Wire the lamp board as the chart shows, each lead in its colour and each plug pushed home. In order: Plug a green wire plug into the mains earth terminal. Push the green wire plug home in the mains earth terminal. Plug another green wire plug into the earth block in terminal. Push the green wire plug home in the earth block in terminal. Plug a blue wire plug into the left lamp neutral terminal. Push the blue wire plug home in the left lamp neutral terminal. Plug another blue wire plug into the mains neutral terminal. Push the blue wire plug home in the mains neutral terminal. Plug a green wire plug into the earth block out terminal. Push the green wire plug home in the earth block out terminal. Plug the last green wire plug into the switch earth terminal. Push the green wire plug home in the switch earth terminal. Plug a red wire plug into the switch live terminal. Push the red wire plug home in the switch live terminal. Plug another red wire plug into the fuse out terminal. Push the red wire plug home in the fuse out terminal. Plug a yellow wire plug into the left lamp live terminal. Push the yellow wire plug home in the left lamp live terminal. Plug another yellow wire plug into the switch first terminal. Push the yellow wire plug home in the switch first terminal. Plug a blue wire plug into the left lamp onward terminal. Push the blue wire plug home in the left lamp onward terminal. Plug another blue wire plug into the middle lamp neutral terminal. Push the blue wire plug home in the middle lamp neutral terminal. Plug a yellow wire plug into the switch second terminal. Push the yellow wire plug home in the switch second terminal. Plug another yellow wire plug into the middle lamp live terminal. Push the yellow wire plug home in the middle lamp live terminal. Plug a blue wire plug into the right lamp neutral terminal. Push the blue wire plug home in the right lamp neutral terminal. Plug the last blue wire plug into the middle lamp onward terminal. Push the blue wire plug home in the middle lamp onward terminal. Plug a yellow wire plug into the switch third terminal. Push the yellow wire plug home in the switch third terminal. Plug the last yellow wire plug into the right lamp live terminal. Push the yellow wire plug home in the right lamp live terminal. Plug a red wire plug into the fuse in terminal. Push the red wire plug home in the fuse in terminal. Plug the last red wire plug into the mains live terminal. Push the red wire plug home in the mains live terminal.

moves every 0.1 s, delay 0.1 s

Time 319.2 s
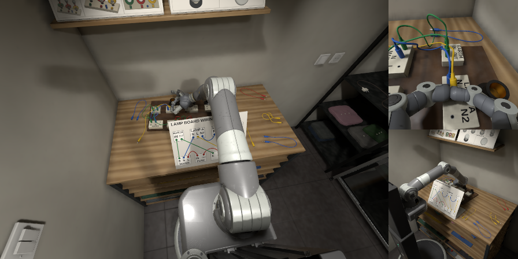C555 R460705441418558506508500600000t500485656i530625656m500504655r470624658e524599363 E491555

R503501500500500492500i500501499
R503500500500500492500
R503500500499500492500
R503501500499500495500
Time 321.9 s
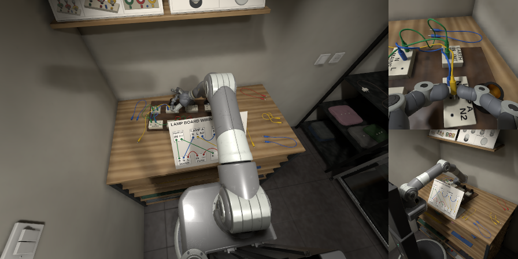C555 R460700441419558506508500600011t500482657i530624657m500516660r470623659e525596362 E491555

R500500500500498500500
R499502502500495498500
R497504503500493497500
R497505503500492497500
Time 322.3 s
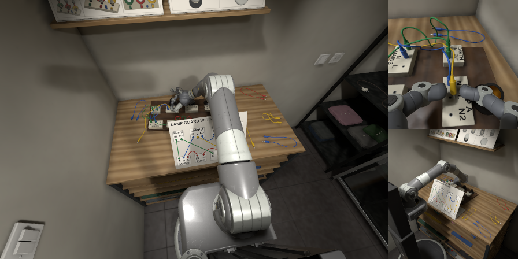C555 R459701441419559502502500600019t500478657i530624657m500520660r470623659e524598362 E491555

R497503502500493497500
R496503501
R495504500
R495505500
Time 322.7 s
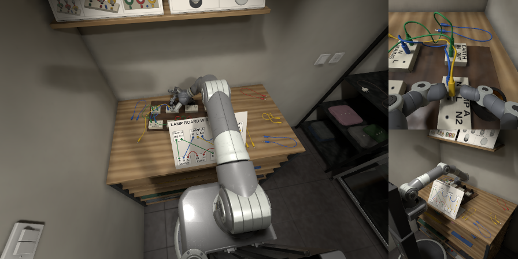C555 R458703442422562495494500600019t500478657i530624657m500520660r470623659e521604363 E491555

R496503500
R498502499
R499501499
hold
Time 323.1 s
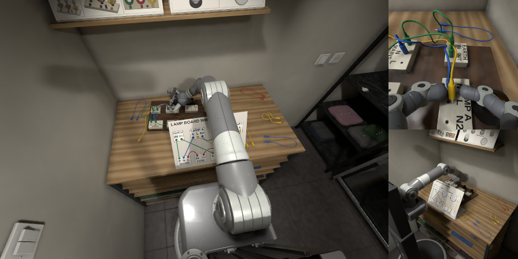C555 R456704441421562496495500600019t500478657i530624657m500520660r470623659e521605363 E491555

hold
R499501500
R498501500
R498501500
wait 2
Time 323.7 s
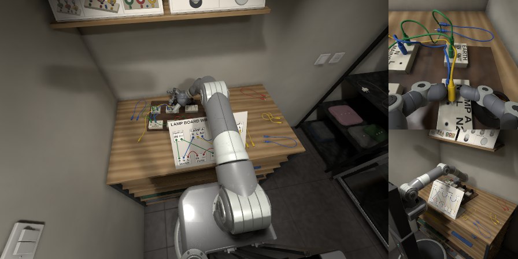C555 R456705441421562496495500600019t500478657i530624657m500520660r470623659e520606363 E491555

hold
Rt500506500m500495500r500502498
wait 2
Rt500504500m500495500
Rm500495500
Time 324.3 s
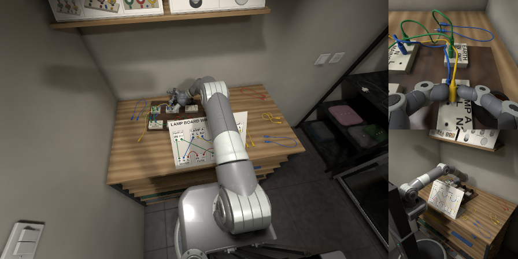C555 R456705441421562496495500600010t500483657i530624657m500516660r470622659e520606363 E491555

Rt500499500m500500501
Rt500502498i500498502m500494496r500501499
Rt500507495i500493506m500487491r500497502
Rt500511493i500493506m500481488r500494505
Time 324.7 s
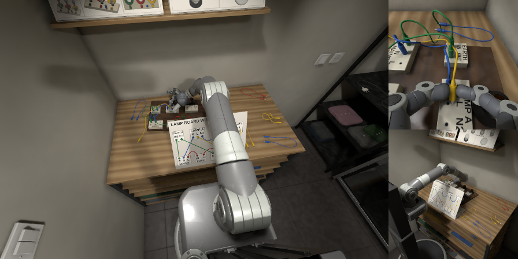C555 R456705441421562496495500600007t500483657i530624658m500513659r470621660e520606363 E491555

Ri500492506m500483490r500492506
Rt500512494i500492506m500483491r500494504
Ri500509492r500505496
Ri500511491r500505496
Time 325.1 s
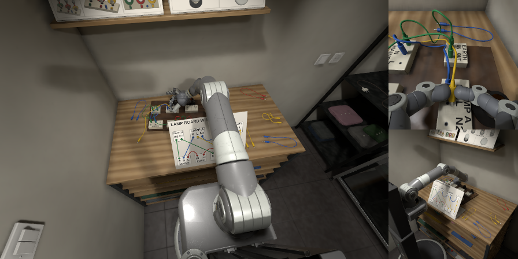C555 R456704442422562496495500600003t500485657i530614665m500512658r470612668e520606363 E491555

R498500498r500505496
Rr500505496
hold
hold
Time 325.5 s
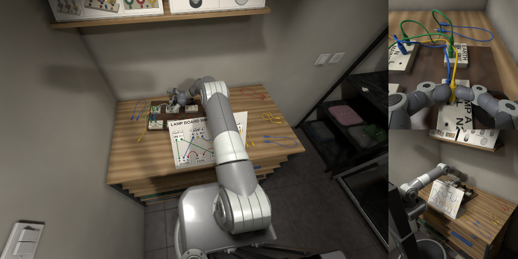C555 R456705441421562496495500600003t500485657i530626656m500512659r470615665e520606363 E491555

R501500500
hold
hold
R500500500
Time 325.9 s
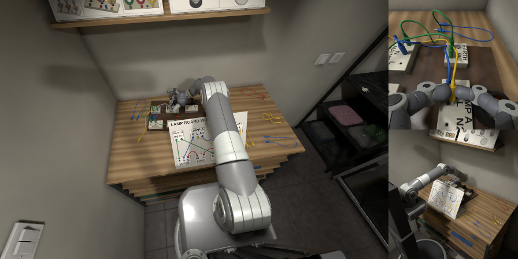C555 R456705441421562496495500600003t500485657i530626656m500512659r470617664e520606363 E491555

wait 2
R501496500500500505500t500509495m500487493r500503498
R502493500500500510500
R504493500499500512500
R502494498499500512500r500503498
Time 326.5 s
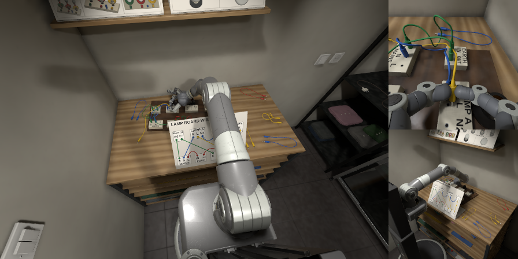C555 R456703442417556496495500600004t500485657i530626656m500512659r470619662e523607364 E491555

R500495497500500512500r500503497
R499496495499500511500
R500497497499500507500
Re498503500
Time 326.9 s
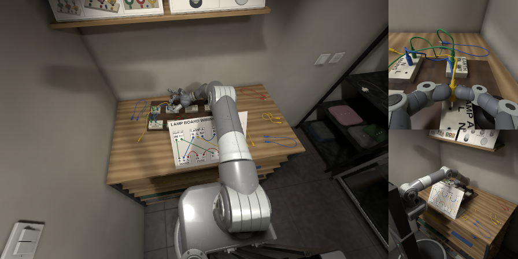C555 R456700440409541495495500600004t500485657i530626656m500512659r470620661e529613365 E491555

Rr500503498
hold
hold
Rr500502498
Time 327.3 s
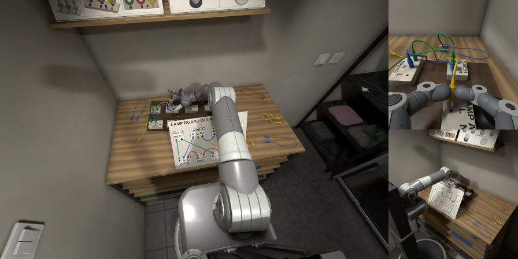C555 R456700440408539495495500600004t500485657i530626656m500512659r470621661e529613365 E491555

R500501500r500503497
R501504499r500503497
R502508499500500501500
R501508499
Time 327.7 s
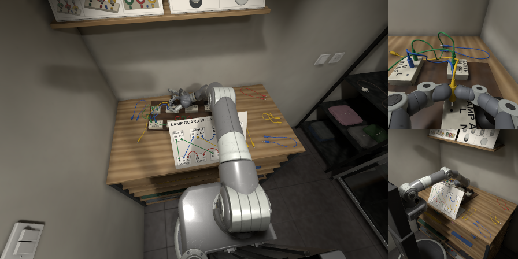C555 R456701440408539495494500600004t500485657i530626656m500512659r470624657e529615365 E491555

R500507499
hold
R500501500
hold
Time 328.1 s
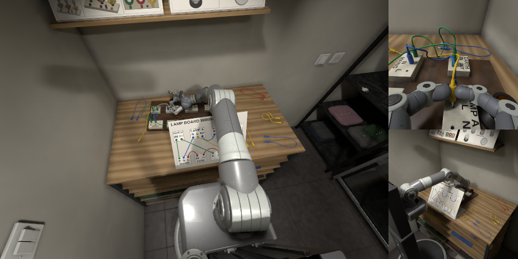C555 R456704439408538495494500600004t500485657i530626656m500512659r470625657e529617365 E491555

hold
hold
R500500501
R501502501
R503503501
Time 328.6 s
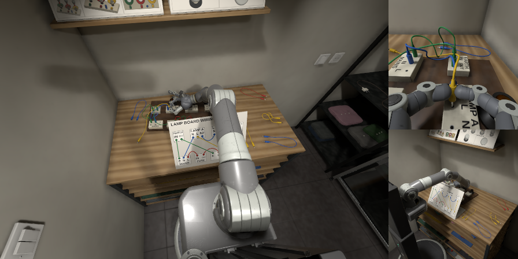C555 R456704440408538495495500600004t500485657i530626656m500512659r470625657e529617365 E491555

R504502500500500495500
R504502500501500490500
R504501500501500488500
R505501500500500488500
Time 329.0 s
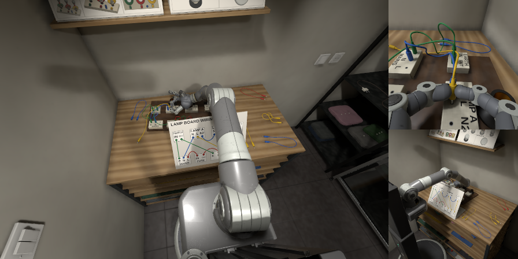C555 R457704440411544495495500600004t500485657i530626656m500512659r470625657e528614365 E491555

R506502501500500488500
R506502500501500487500
R506502500501500487500
R505502500500499488500
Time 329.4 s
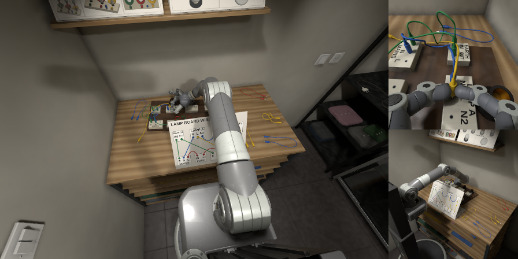C555 R459704440420560496495500600004t500485658i530626656m500513660r470625657e522605364 E491555

R504503500500499493500
R502503500500500497500
R503504500
R501503500
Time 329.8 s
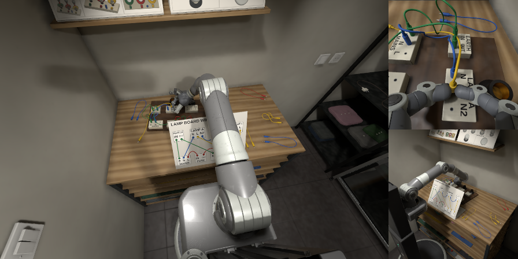C555 R461705440427568495494501600004t500485658i530626656m500513660r470625657e519602362 E491555

hold
R501502499
hold
hold
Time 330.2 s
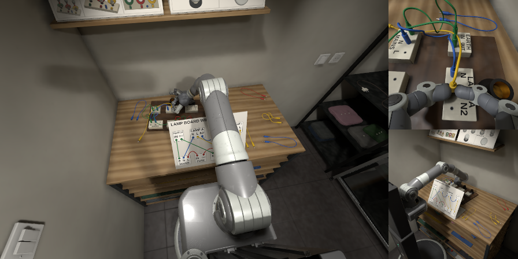C555 R461706440427568496494500600004t500485658i530626656m500513660r470625657e519602363 E491555

hold
Rt500507496m500489494r500501499
R501501500t500502499m500496498
R501501500500500500500t500499500m500501500r500499500
Rt500498500m500502500r500499501
R500500500t500497500m500503500
